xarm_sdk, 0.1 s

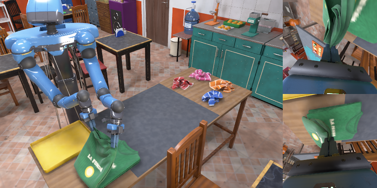R 610 133 1058, 30 8 -95, -41 91 -6, 7. L 794 228 1058, 50 -29 -82, -36 79 -50, 6. Base. Camera 1661 134 1981, -79 25 -56, 32 95 -3
right.set_servo_cartesian([609.7, 133.5, 1058.4, -176.6, 17.5, -154.6])
right.set_gripper_position(59)
left.set_servo_cartesian([793.7, 228.0, 1058.5, -148.5, 16.9, -145.6])
left.set_gripper_position(58)
base.move(0.0, 0.0, 0.0)

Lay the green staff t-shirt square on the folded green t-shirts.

right.set_servo_cartesian([602.2, 147.6, 1045.0, -178.1, 16.7, -155.0])
right.set_gripper_position(53)
left.set_servo_cartesian([787.3, 242.9, 1044.0, -148.8, 16.7, -145.8])
left.set_gripper_position(50)
base.move(0.0, 0.1, 0.0)
